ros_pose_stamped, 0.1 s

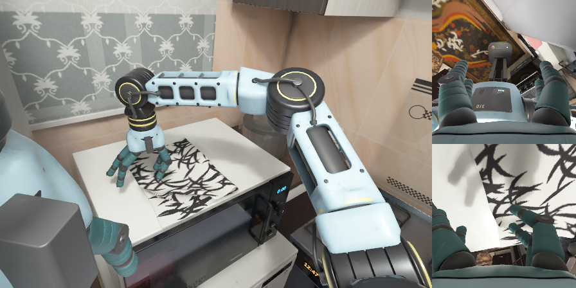R 466 -502 54, -5 -4 -100, -83 -55 6, 92, tips 19 -92 115, 19 17 131, -19 16 132, -19 -76 124. L 343 -64 282, 0 0 -100, 0 -100 0, 112, tips 19 66 131, 19 -66 131, -19 -66 131, -19 66 131. Camera 254 -27 458, 10 -85 -53, -98 -16 7
right_pose: {position: {x: 0.4656, y: -0.5021, z: 0.0536}, orientation: {x: 0.879, y: -0.475, z: -0.013, w: 0.028}}
right_gripper: {position: 0.0925}
right_thumb: {thumb_x: 0.0187, thumb_y: -0.0920, thumb_z: 0.1150}
right_index: {index_x: 0.0186, index_y: 0.0167, index_z: 0.1311}
right_middle: {middle_x: -0.0186, middle_y: 0.0163, middle_z: 0.1316}
right_ring: {ring_x: -0.0186, ring_y: -0.0758, ring_z: 0.1239}
left_pose: {position: {x: 0.3428, y: -0.0641, z: 0.2822}, orientation: {x: -1.000, y: -0.001, z: 0.002, w: 0.000}}
left_gripper: {position: 0.1117}
left_thumb: {thumb_x: 0.0186, thumb_y: 0.0661, thumb_z: 0.1310}
left_index: {index_x: 0.0186, index_y: -0.0661, index_z: 0.1310}
left_middle: {middle_x: -0.0186, middle_y: -0.0661, middle_z: 0.1310}
left_ring: {ring_x: -0.0186, ring_y: 0.0661, ring_z: 0.1310}

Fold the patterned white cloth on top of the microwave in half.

right_pose: {position: {x: 0.4632, y: -0.5231, z: 0.0597}, orientation: {x: 0.767, y: -0.641, z: -0.007, w: 0.018}}
right_gripper: {position: 0.0927}
right_thumb: {thumb_x: 0.0187, thumb_y: -0.0922, thumb_z: 0.1147}
right_index: {index_x: 0.0186, index_y: 0.0168, index_z: 0.1310}
right_middle: {middle_x: -0.0186, middle_y: 0.0164, middle_z: 0.1315}
right_ring: {ring_x: -0.0186, ring_y: -0.0808, ring_z: 0.1219}
left_pose: {position: {x: 0.3431, y: -0.0644, z: 0.2822}, orientation: {x: -1.000, y: -0.001, z: 0.001, w: 0.000}}
